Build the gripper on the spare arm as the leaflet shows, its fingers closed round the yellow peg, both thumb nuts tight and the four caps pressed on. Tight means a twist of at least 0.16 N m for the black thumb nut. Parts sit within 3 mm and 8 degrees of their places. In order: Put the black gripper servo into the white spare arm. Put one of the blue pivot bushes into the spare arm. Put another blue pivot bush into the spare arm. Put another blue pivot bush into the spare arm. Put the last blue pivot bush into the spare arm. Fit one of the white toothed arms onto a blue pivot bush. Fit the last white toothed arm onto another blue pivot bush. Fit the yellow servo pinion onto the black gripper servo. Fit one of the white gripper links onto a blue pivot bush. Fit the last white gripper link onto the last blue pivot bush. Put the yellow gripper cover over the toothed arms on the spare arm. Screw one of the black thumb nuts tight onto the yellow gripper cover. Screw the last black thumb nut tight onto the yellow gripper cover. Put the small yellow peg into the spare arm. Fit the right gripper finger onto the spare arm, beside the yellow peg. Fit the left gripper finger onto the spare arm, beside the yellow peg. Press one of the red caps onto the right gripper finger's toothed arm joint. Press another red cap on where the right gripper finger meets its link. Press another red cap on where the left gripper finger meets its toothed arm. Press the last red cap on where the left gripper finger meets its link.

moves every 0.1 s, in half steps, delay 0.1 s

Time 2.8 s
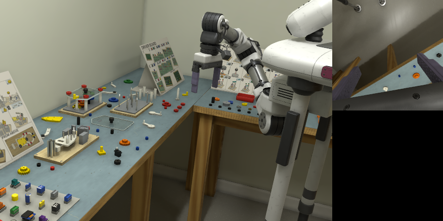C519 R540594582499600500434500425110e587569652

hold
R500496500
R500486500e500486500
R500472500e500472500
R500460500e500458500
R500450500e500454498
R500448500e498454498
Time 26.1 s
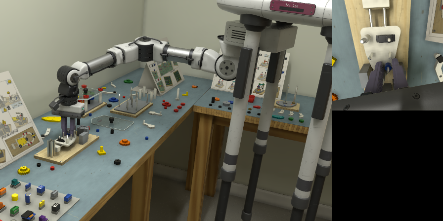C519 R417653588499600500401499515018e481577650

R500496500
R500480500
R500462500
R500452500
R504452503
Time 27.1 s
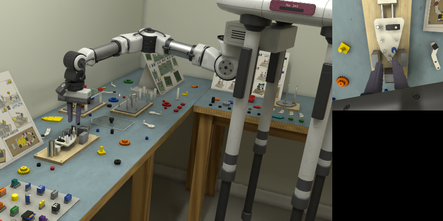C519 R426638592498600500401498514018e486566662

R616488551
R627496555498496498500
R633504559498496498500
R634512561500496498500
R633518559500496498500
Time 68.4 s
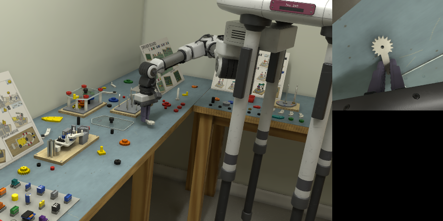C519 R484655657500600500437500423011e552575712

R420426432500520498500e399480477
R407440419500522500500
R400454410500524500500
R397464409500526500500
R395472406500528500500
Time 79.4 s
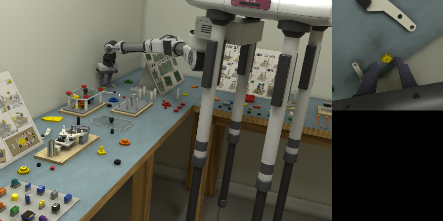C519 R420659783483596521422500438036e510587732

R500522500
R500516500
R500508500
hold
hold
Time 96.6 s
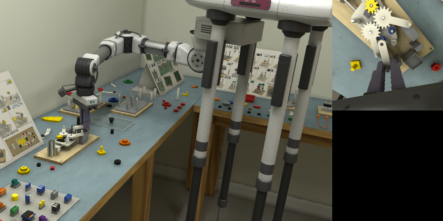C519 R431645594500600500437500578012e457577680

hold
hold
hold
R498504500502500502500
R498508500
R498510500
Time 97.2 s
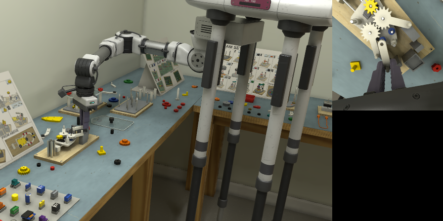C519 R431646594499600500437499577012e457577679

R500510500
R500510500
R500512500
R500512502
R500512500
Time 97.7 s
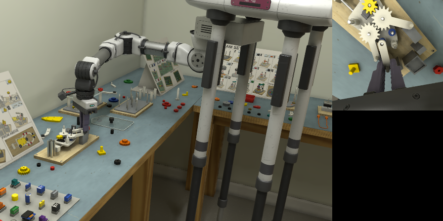C519 R431648594499600500437499577012e457578679

R500512500
R500512500
R500508500
hold
hold
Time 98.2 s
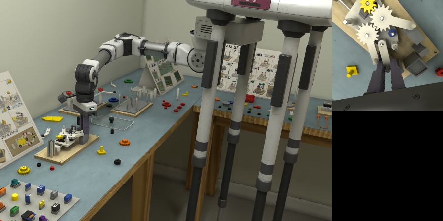C519 R431651594499600500437499578012e457579679

R500502500500500500510
R500502500500500500507
hold
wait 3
R500492500
R500474500
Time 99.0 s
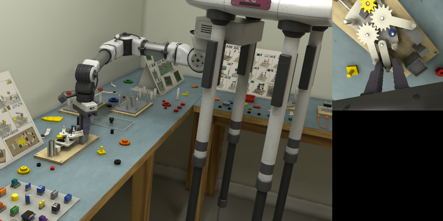C519 R431651594499600500437499578019e457579679

R499458504
R500454510500498500500
R500458529500494498500
R500468549501490496500
R499474573503486496500
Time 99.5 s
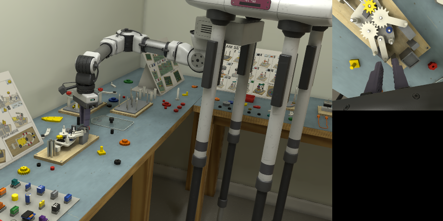C519 R431641597500600500435500576019e459574684

R501478594505482497500
R500480615505478495500
R501482631505476495500
R501482643505474495500
R500484647507472495500
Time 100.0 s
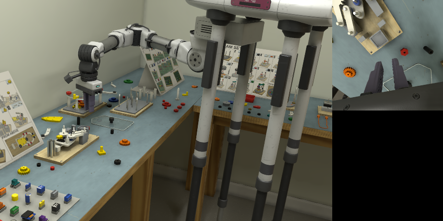C519 R431636625502600504422499563019e472569705

R500488647508472493500e574494575
R500490647508472493500
R500492647507472495500
R499492649509470498500
R499494649509470498500
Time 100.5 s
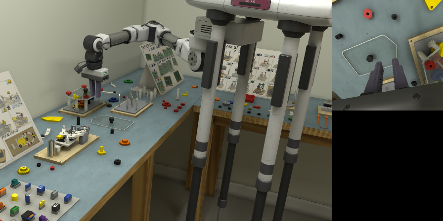C519 R430633662505599511409500542019e492567722

R497494649509472496500
R498496647509472496500
R498498647509472498500
R499500649508472500500
R499500649508472500500
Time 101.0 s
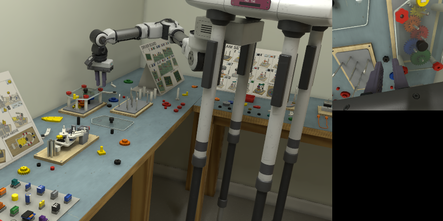C519 R430632699503598519402500518019e509565730

R497502649508470500500
R495502648510470500500
R495506648510470500500
R498506647510472502500
R498508647510472502500
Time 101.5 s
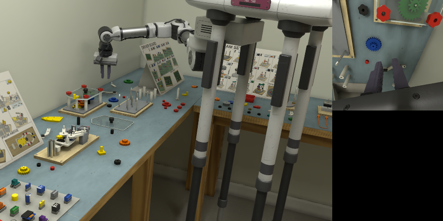C519 R429632737498596526400500493019e520566734

R496510646510472502500
R496516646508470502500
R494518646507470504500
R494522644509472504500
R493528642509472504500
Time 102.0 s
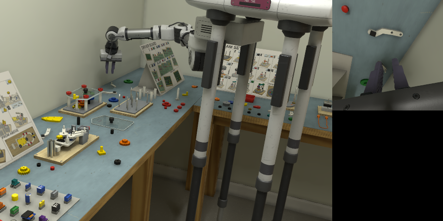C519 R428635774490594531405500469019e521572735

R493536629509474504500
R493544609507478504500
R494546578505484503500
R494544548504490503500
R495534522
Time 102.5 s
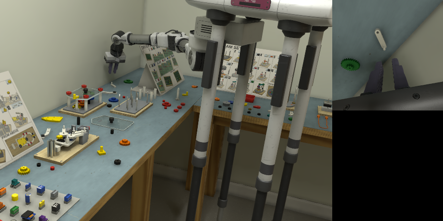C519 R428645802482592533412500452019e513582733

R497520505502498500500
hold
hold
hold
R498514500
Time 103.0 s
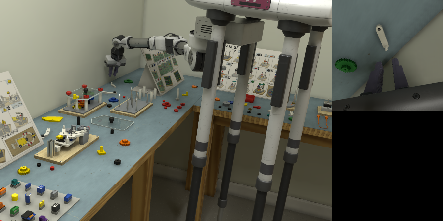C519 R427649804481592534413500451019e512584733

R498528498
R498540498
R500540498500500502500
R500534498
R500528498
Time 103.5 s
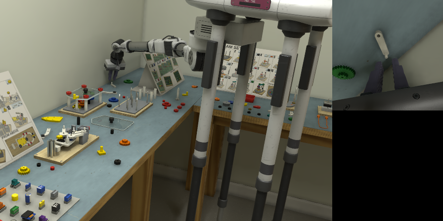C519 R427656803480592534413500451019e512588732

R500520500
R500514500
R500506500
hold
hold
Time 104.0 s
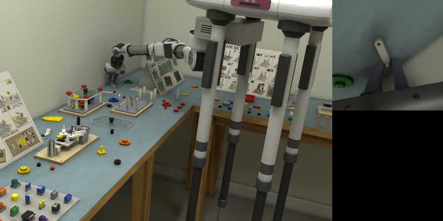C519 R427660803480592534413499451019e511590732

R500500500500500500481
hold
hold
hold
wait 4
R500486498
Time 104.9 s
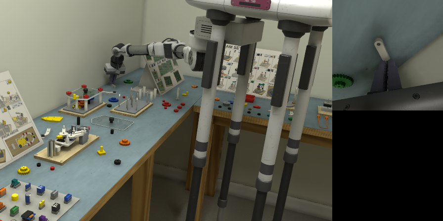C519 R427660803480592534413499451004e511590732

R499462496
R498440479500502500500
R496428452500504500500
R495430417500504500500e546452516
R492436390498506500500e545452511
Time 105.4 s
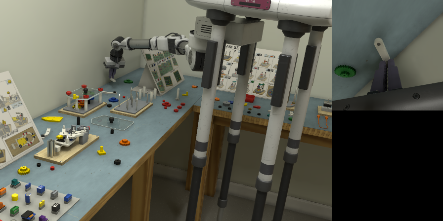C519 R426646794481592535412500452004e518580735

R491446369498506500500e535454507
R490454361498506500500
R492462355498506500500
R490468355498508500500
R488474352498508498500
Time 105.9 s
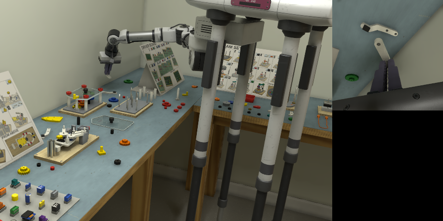C519 R424635760482592536410499457004e524569735

R489478350498508498500
R489480350498508500500e464478488
R489482350498506500500e456486487
R489486350498506500500
R489488350500508500500
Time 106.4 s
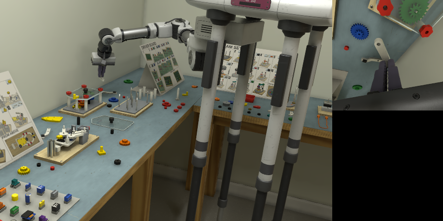C519 R422630723485592536407499463004e515564732

R489490350500508500500
R488492352500508498500
R490494353498506498500
R490496353498506500500
R490498353500508500500e406508441
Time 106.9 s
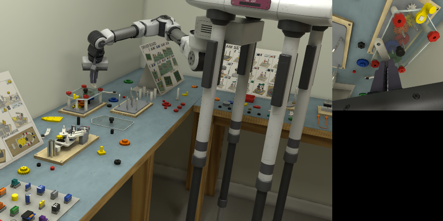C519 R420628686487592537405499469004e495561722

R488500352500508500500
R488502352500506500500
R490504353500506500500
R490506353500508500500
R490510353500508500500e421484389
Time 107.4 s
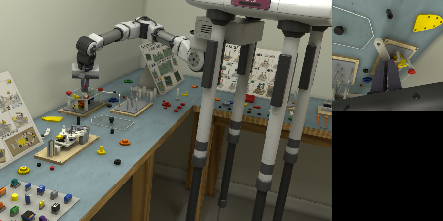C519 R417629648490592538403499476004e471563701

R490512355500506500500e429486383
R489514357500506502500
R490520365498506500500
R491524379500506500500
R493526398500504500500
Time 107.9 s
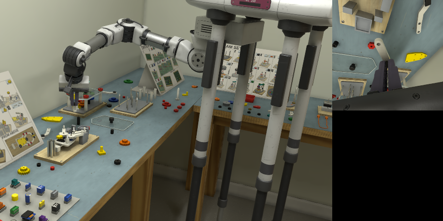C519 R415633613493592539402500481004e456565672

R495530417500504502500
R495534444
R496540469
R499534487
hold
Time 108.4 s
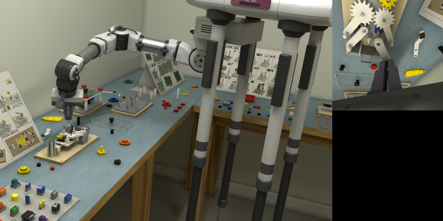C519 R414641600493592539401499483004e452570659

hold
hold
hold
R500504502498502500500
R502510502
R502512502
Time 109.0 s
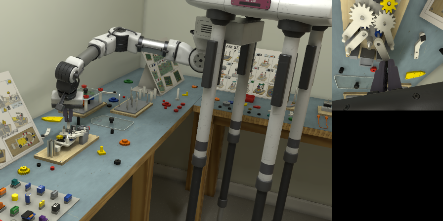C519 R414642600493592538401499484004e452571660

R500510500
R498508500
R500510500
R500512500
R500514500
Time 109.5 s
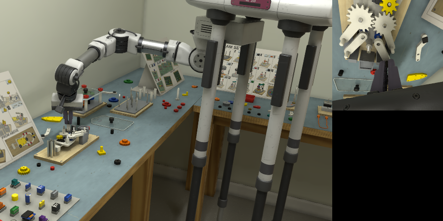C519 R414645600493592538401499484004e452573660

R500512500
R500512500
hold
hold
hold
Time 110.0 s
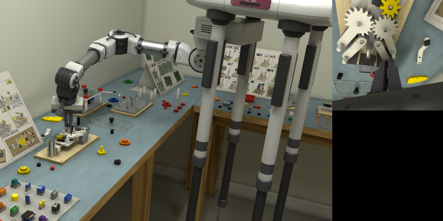C519 R414647600493592538401499484004e452574659

R500502500500500500511
hold
hold
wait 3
R500490500
R500474500
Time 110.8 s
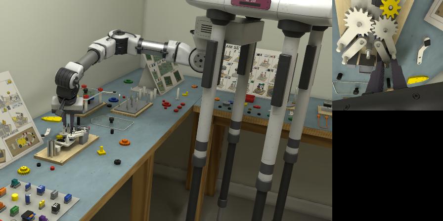C519 R414647600493592538401499484015e452573659

R496462507498502500500
R490460518496502499500
R478468534492504498500
R467478548488506498500
R457486567484508497500
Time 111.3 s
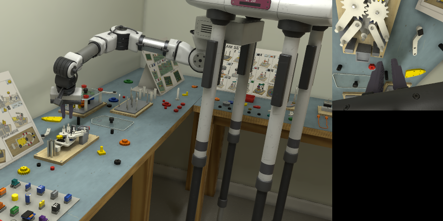C519 R410639606495594533401499487015e454569666

R448492583480508498500
R439498595478510497500
R433506606476512499500
R430516610474512499500
R428526609474512499500
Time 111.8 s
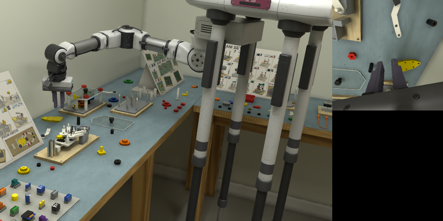C519 R395639631499599515400500496015e460573685

R437540597478510499500
R449550577482508500500
R465554552487506501500
R479550530
R491536512498500502500
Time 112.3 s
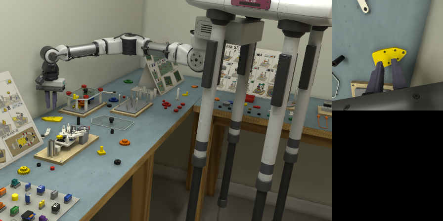C519 R383651648501600500400501502015e462582690

R497518504
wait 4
R500500500500500500540
R500500500500500500540
R500500500500500500540
R500500500500500500540
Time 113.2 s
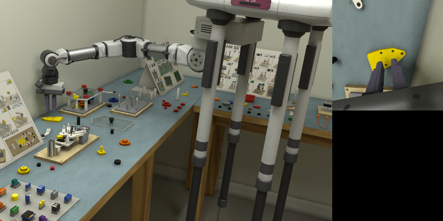C519 R383653649500600500400500502015e462584690

R502500500500500500540
R500500500500500500540
R500500500500500500540
R500500498500500500539
hold
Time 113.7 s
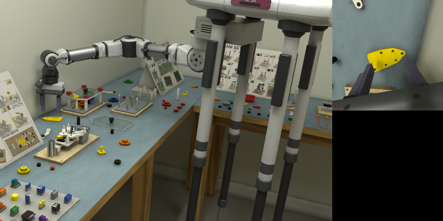C519 R383653649500600500400500502065e462584690

R500500500
hold
hold
hold
R500506500
R502512498
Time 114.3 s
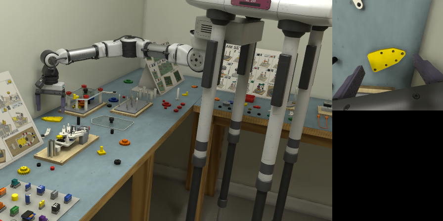C519 R383653649500600500400500502094e462584690

R502522498
R502526498
R500528498
R500526498
R500524500
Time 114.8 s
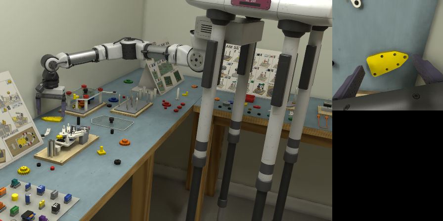C519 R383659648500600500400500502094e462587690

R500522500
R500516500
R500510500
hold
hold
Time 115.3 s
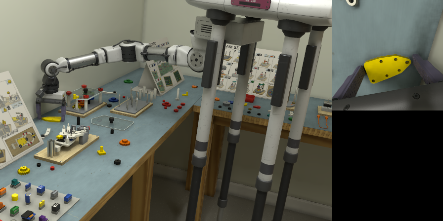C519 R383663648500600500400500502094e462589689

hold
R500500500500502500460
R500500500500502500460
R500500500500500500460
hold
R500500500500500500490
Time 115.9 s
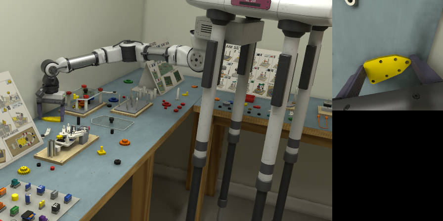C519 R383663648500600500400500502085e462589689

R500500500500500500490
R500486498500502500490
R503462495500504500500
R514436474500522500500
R530422445500548500500e499466504
R545422413500574500500
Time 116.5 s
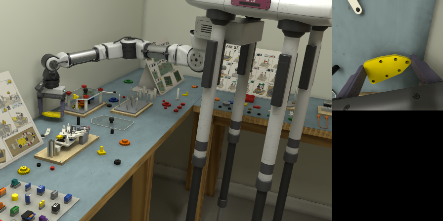C519 R386652643500600500402500518085e462583691

R555432395500592500500
R558446388500598498500
R558458390500598498500
R558466392500598498500
R560472390500598500500
